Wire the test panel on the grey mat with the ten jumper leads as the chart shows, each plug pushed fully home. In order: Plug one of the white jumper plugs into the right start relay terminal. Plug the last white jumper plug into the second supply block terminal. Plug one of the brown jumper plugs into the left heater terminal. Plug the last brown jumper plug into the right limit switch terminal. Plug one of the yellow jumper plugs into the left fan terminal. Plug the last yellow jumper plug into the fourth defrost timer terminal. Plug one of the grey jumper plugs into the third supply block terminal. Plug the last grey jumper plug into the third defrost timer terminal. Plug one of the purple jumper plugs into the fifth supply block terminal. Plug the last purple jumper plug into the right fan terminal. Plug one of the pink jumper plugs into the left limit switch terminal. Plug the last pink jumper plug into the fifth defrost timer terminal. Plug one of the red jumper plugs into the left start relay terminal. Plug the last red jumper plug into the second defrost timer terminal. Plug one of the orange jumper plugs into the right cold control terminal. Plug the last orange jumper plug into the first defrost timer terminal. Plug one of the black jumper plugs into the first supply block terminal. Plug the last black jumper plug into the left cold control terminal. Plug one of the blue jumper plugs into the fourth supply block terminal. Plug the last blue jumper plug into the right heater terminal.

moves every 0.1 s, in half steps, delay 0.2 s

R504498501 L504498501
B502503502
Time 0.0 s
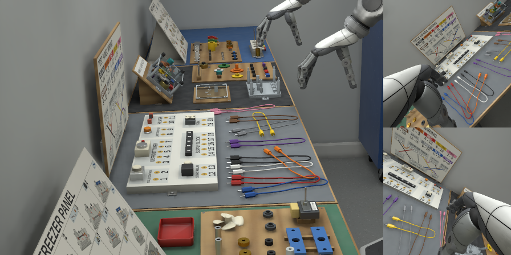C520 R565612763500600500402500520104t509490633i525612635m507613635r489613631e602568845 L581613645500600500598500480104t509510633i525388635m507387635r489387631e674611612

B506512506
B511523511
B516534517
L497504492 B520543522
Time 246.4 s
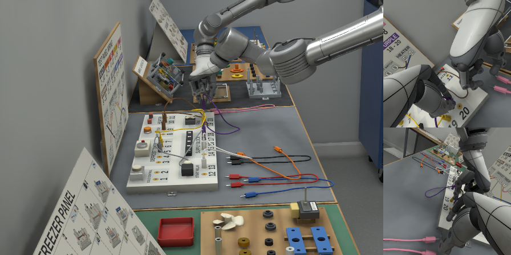C520 R508662781508600498484500401012t516531622i518571624m507547580r489544571e581577832 L500658756500600499596499473000t517461634i517440636m507451568r489453560e563604668

R499512504501458509500e472518461 L503498497t504462481
R497516503500472506500 Lt504462481
R497512501501486503500 Lt504462481
Lt504462481
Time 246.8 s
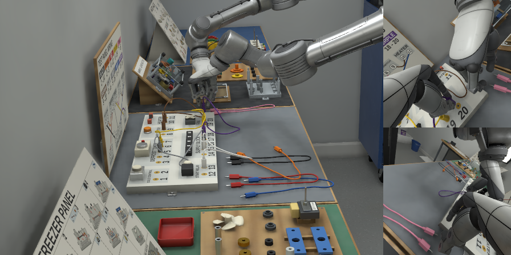C520 R506665782501600500520500402012t516531622i518571624m507547580r489544571e576582826 L500660756500600499596500473000t517461634i517440636m507451568r489453560e564605668

Lt504462481
Lt504462481
Lt504462481i508539477
Lt504462481
R504500500t500501500i500498500 L501500498502500501500t504462481
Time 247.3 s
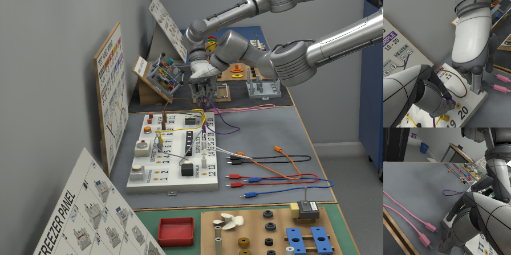C520 R506667782500600500527500404012t516531622i518571624m507547580r489544571e574583823 L500659756500600499596500473000t517461634i517440636m507451568r489453560e564605668

R515514501500498500500t500500501i500499500 L499508497506500502500t504462481
R522526504t501506499i501494498m500500499r500500499 L500514496507500505500t504462481
R518530503t500501500i500498500m499500500r500500501 L501514496t504462481
R513528501t500502500 L503512497t504462481
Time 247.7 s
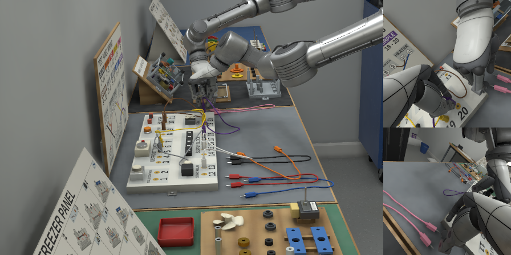C520 R507668783500600500527500404011t516531622i518570624m507547580r489544571e575584824 L500660756500600501596501473000t517461634i518440636m507451567r489453560e564606668

R509524499t501508498i501493498m500500498r500500499 L503508499502500501500t504462481
R505516498t500501500i500499500m501500500r500500499 L501508498t504462481
R503510493t500504499i500496499 L501506496t504462481
R504510489t499497501i499503501m500500502r500500501 L503506497t504462481
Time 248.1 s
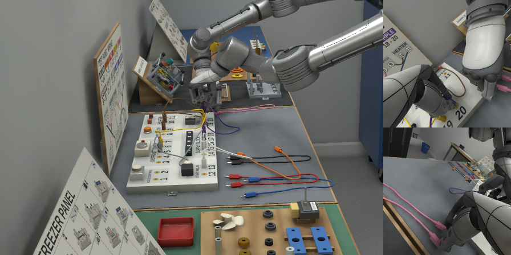C520 R509675784500600500527500404005t517536622i519566623m506547579r489544571e576588824 L500663756498600503596503473000t517461634i518440636m507451567r489453560e565608667

R505508487 Lt504462481
R507506488 L503504499t504462481
R505504491 Lt504462481
Rt500499500 Lt504462481
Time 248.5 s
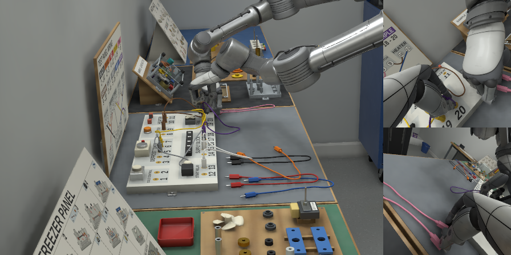C520 R510677782500600500527500404005t517536622i518566623m507547580r489544571e576590823 L500664756498600503596503474000t517461634i518440636m507451567r489453560e565609667

Lt504462481
Lt504462481
R503502499 Lt504462481
Rt500500501 Lt504462481
Rt500501500i500499500 Lt504462481
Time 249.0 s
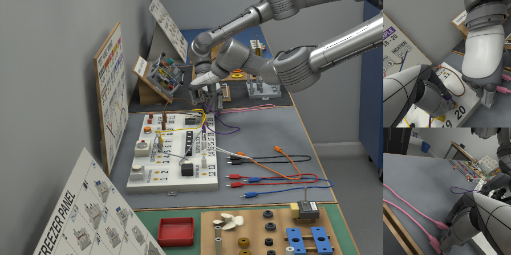C520 R510678781500600500527501404007t517534622i518567623m507547581r489544571e576590823 L500664756498600503596503474000t517461634i518440636m507451567r489453560e565609667

Rt500499500i500496501 L501508496503500499500t504462481
Rt500499500 L501514496504500500500t504462481
Ri501495500 L501516496t504462481
Ri501494500 L503516497t504462481
Ri501494500 L503518497t504462481e502500505
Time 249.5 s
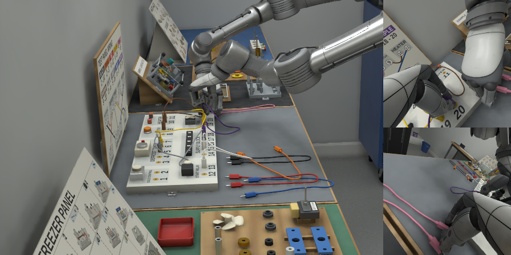C520 R510678781500600501527501404005t517534622i519564624m507547580r489544571e576590823 L500666756498600505596504473000t517461634i518440636m507451567r489453560e566610667

Ri500495500 L501520498t504462481
Rt501506499i501495497m500500499r500500499 Lt504463482
Rm500500498r500500498 Lt504462481
R500502500t501507498i501496497m500500497r500500497 Lt504462481
